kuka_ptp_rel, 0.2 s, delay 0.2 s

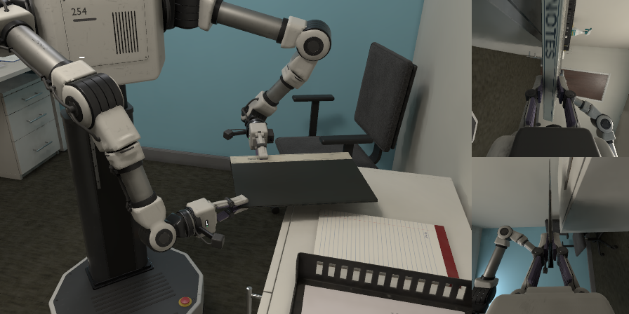R joints 75 -21 56 106 -80 -74, 506 178 53, -4 100 2, 0 2 -100, 6. L joints 78 50 121 105 -95 -126, 349 347 61, 88 -41 -25, 22 -12 97, 25. Torso joints 746. Camera 1264 -286 623, -77 46 -45, 51 86 1

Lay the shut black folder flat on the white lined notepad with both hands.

R: PTP_REL {A1 -1.29, A2 2.03, A3 -5.10, A4 0.03, A5 1.27, A6 3.47}
R: GRIP(0.3)
L: PTP_REL {A1 3.44, A2 -3.49, A3 -3.86, A4 1.42, A5 3.90, A6 5.14}
L: GRIP(0.0)
